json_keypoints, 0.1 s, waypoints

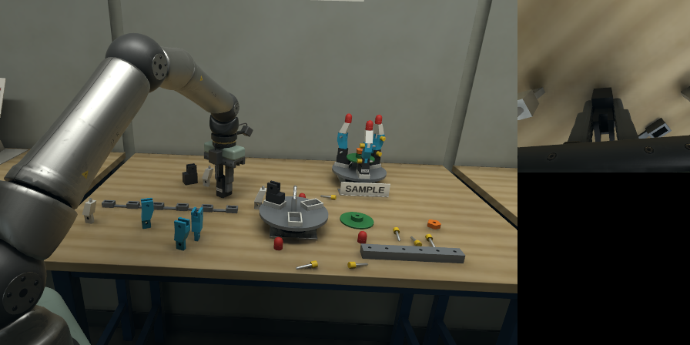R 612 288 33, 0 0 -100, 17 -98 0, 23. Base. Camera 19 -498 465, 63 68 -37, 74 -67 3
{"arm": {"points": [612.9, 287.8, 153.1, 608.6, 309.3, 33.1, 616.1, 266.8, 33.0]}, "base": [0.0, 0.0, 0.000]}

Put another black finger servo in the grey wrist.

{"arm": {"points": [606.1, 221.2, 223.8, 605.3, 228.8, 103.6, 611.7, 209.8, 104.1]}}
